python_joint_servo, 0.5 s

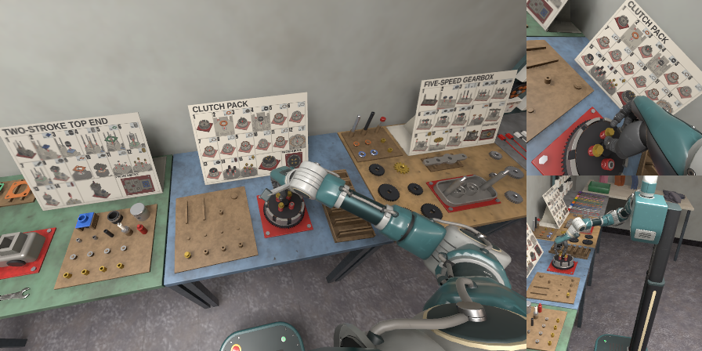R joints 26 47 -48 112 27 -63 39, 503 -142 906, 0 0 -100, 97 23 0, 9, tips 15 30 125, 15 64 126, 7 43 73, -10 40 64, -21 39 59. Torso joints 815. Base. Head -11 53. Camera 125 -19 1528, 59 -11 -80, -19 -98 0
arm.servo_j([0.445, 0.820, -0.833, 1.946, 0.475, -1.092, 0.689])
arm.gripper.move(0.009)
arm.move_thumb(0.015, 0.030, 0.125)
arm.move_index(0.015, 0.064, 0.126)
arm.move_middle(0.007, 0.043, 0.073)
arm.move_ring(-0.010, 0.040, 0.064)
arm.move_little(-0.021, 0.039, 0.059)
torso.move(0.815)
base.move(0.000, 0.000, 0.000)
head.move(-0.192, 0.924)

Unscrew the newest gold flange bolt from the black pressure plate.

arm.servo_j([0.380, 0.568, -0.761, 1.939, 0.047, -1.592, 1.244])
arm.move_thumb(0.016, 0.030, 0.125)
arm.move_index(0.015, 0.064, 0.125)
arm.move_middle(0.007, 0.043, 0.074)
arm.move_ring(-0.010, 0.040, 0.066)
arm.move_little(-0.021, 0.039, 0.060)
